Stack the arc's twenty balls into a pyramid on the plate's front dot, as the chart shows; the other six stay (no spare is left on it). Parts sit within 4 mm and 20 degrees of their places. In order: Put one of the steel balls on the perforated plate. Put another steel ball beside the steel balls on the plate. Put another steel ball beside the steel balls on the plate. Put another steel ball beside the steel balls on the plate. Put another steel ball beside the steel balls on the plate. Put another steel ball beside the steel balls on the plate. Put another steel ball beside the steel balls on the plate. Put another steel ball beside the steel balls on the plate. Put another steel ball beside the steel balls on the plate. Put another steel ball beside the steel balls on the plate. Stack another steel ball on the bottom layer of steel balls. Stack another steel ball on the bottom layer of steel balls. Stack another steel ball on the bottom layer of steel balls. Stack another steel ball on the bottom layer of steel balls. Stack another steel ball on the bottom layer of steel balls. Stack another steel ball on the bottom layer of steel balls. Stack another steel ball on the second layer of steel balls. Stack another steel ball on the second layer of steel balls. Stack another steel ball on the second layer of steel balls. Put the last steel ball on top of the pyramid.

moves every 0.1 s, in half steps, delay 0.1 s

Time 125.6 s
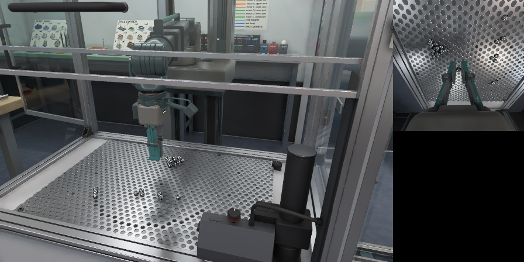C523 R477581407500600500478499402011e476524430

R547506558
R529508538
R516508522
R507506510
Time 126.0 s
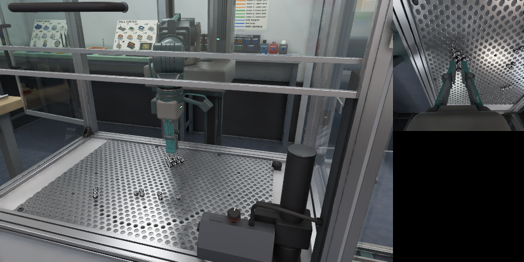C523 R485582417500600500478500402011e484524441

hold
hold
hold
R500510500
R500518500
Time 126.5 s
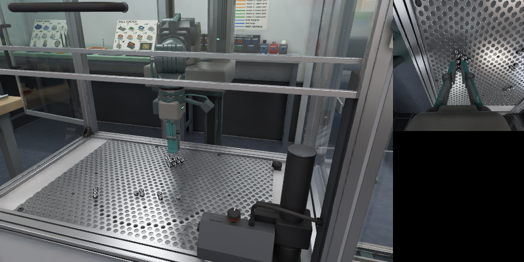C523 R485583418500600500478500402011e485525443

R500522500
R500516500
R500512500
R500508500500500500508
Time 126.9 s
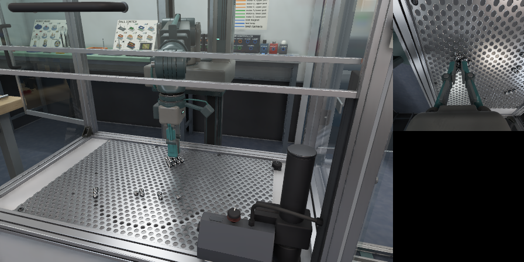C523 R485586418500600500478500402011e485527443

hold
hold
hold
R500498500
